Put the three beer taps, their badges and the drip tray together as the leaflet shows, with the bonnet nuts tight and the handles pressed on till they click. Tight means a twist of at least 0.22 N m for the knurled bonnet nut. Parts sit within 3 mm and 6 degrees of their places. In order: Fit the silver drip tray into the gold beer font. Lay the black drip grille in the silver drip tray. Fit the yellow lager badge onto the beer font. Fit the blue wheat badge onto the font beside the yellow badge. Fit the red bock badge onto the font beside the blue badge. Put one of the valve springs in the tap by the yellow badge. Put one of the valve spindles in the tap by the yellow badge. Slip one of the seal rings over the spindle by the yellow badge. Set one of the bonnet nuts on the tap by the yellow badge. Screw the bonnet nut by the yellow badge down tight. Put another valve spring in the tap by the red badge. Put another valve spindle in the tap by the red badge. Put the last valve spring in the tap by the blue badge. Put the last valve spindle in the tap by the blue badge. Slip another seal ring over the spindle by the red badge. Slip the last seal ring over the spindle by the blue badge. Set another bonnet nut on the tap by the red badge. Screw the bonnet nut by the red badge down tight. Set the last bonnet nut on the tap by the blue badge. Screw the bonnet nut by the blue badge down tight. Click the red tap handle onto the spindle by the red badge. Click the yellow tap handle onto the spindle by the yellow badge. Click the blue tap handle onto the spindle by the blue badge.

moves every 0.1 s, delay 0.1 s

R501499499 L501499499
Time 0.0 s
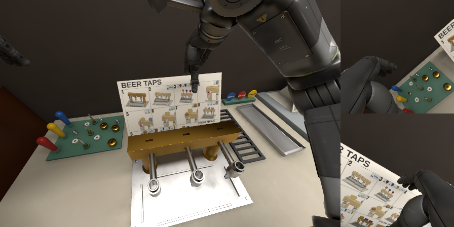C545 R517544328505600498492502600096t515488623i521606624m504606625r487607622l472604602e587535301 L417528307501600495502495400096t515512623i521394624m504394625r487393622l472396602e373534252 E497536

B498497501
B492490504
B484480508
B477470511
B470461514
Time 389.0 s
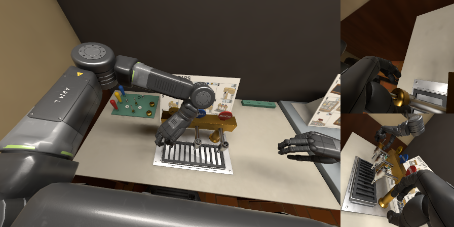C553 R604604281468592522417461540026t515526624i524567626m507568626r490540566l479539560e629560192 L498610298501600502585498552057t515489624i524418625m506417625r490460566l478460559e452543324 E507552

hold
L504499500501497498500t500505500i500495500m500495500
L509498499501493497500
L509498499501489498500
L504499499501486499500
L500499500500484500500
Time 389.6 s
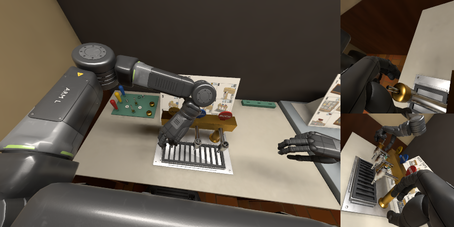C553 R604604281468592522417461540026t515526624i524567626m507568626r490540566l479539560e629560192 L501610298503600504579495561066t515494624i524413625m506413625r490460566l478460559e452544324 E507552

L499499500500482500500e491500500
Re500500500 L499499500500481500500
L499499501500481499500e488499500
L499500500500481499500
L500498501500481499500
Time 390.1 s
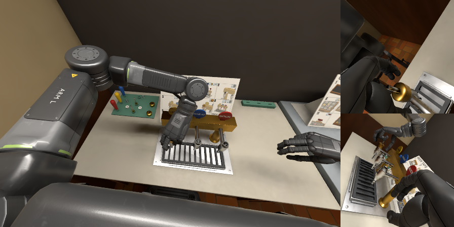C553 R604605281468592522417461540026t515526624i524567626m507568626r490540566l479539560e630560192 L503610297502600505557495582066t515494624i524413625m506413625r490460566l478460559e447545325 E507552

L499500500500481500500
L499499501499481500500
L499499500500481500500e486498499
L499499500500481500500
L499498500500481500500
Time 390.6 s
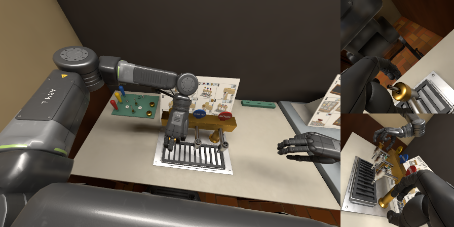C553 R604604281468592522417461540026t515526624i524567626m507568626r490540566l479539560e630560192 L504610297500600505527495596066t515494624i524413625m506413625r490460566l478460559e440545324 E507552

L499498501500481499500
L499499500500481499500
L499500500500482500500e484497497
L499500501500482500500
L499499501500481500500
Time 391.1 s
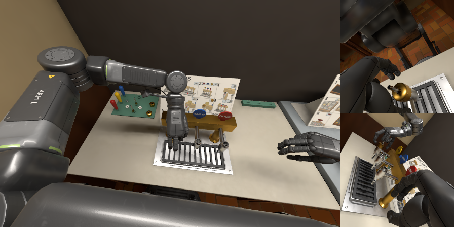C553 R604605281468592522417461540026t515526624i524567626m507568626r490540566l479539560e630560192 L506610298499600505495495600066t515494624i524413625m506413625r490460566l478460559e432545323 E507552

L498500500499481500500
L498499500500481499500e483497496
Re500503500 L499500500500481499500
L499499500500481500500
L499497501500481500500
